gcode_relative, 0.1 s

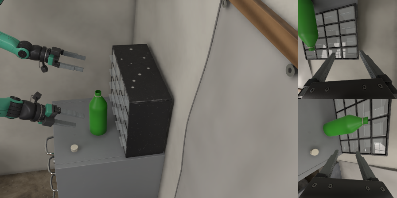R 230 -185 1018, 88 2 -47, 46 -27 85, 56. L 309 99 1085, 93 -30 -22, 31 95 0, 80. Base. Camera 82 -1142 1916, 32 71 -63, 93 -35 9

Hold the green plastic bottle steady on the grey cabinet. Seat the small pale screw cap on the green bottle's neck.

T1 G91 G1 X-2.0 Y1.2 Z-10.3 A6.6 B3.0 C-4.7 S56.0
T2 G91 G1 X-2.3 Y-15.6 Z-3.2 A0.4 B0.0 C-2.6 S80.0
